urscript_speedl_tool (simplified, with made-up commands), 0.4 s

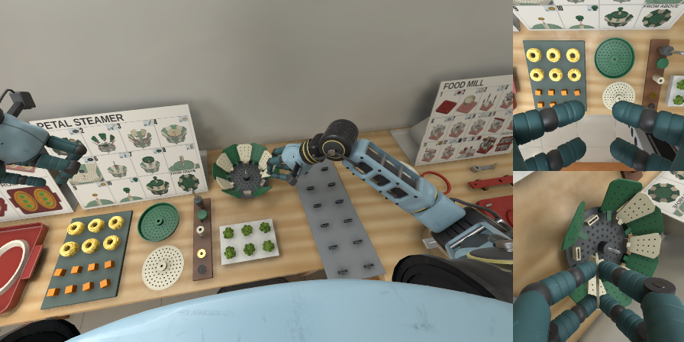R 54 495 327, -53 82 22, -74 -58 35, 0, tips 18 -8 130, 19 6 131, -19 7 131, -19 -8 131. L -366 321 193, 0 100 0, 99 0 15, 20, tips 19 18 109, 19 -18 109, -19 -18 109, -19 18 109. Base. Head -9 57. Camera 643, 0 84 54, 100 0 0

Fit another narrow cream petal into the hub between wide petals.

right: speedl(in_tool([0.002, -0.026, 0.036, 0.00, 0.00, 0.00]), a=5)
right: rq_move(255)
right: set_thumb([0.000, 0.000, 0.000])
right: set_index([0.000, 0.000, 0.000])
right: set_middle([0.000, 0.000, 0.000])
right: set_ring([0.000, 0.000, 0.000])
left: speedl(in_tool([0.000, 0.000, 0.000, 0.00, 0.00, 0.00]), a=5)
left: rq_move(210)
left: set_thumb([0.000, 0.000, 0.000])
left: set_index([0.000, 0.000, 0.000])
left: set_middle([0.000, 0.000, 0.000])
left: set_ring([0.000, 0.000, 0.000])
set_base([0.000, 0.000, 0.000])
set_head([0.00, 0.00])
